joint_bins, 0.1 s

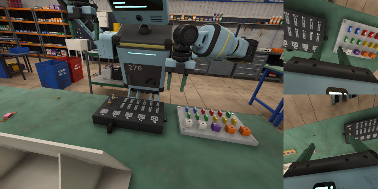R joints 20 136 43 114 -37 92 -133, 350 -253 335, 0 0 -100, 0 100 0, 110. L joints 132 46 -85 115 -76 99 -110, 444 198 161, 0 0 -100, 0 100 0, 46. Torso joints 379. Base. Camera 969 126 371, -89 -12 -44, -17 98 6

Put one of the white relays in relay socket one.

127 128 127 129 127 127 128 255 125 131 125 125 123 126 121 107 130 128 128 128
